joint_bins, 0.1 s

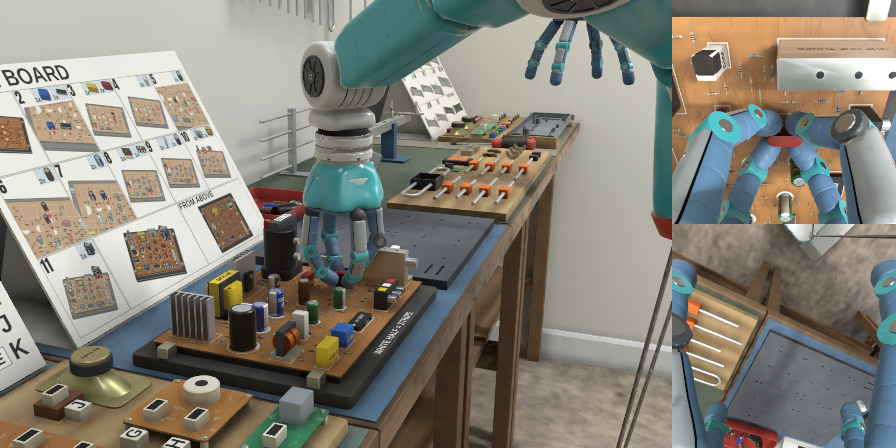R joints 107 17 -54 102 105 -105 21, 285 49 211, 0 0 -100, 0 100 0, 126, tips 0 -73 123, 72 0 123, 0 72 123, -72 0 123. L joints 65 110 -79 116 -80 65 -98, 336 517 22, 0 -1 -100, -45 -89 1, 10, tips 0 11 122, 11 0 122, 0 -13 122, -13 0 121. Torso joints 334. Base. Camera -154 1114 296, 62 -74 -27, -77 -64 0

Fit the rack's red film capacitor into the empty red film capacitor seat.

128 128 128 128 128 128 128 255 128 128 128 128 128 128 128 128 128 128 128 128 127 128 128 128 127 127 128 0 128 128 128 128 128 128 128 128 128 128 128 128 128 128 128 128
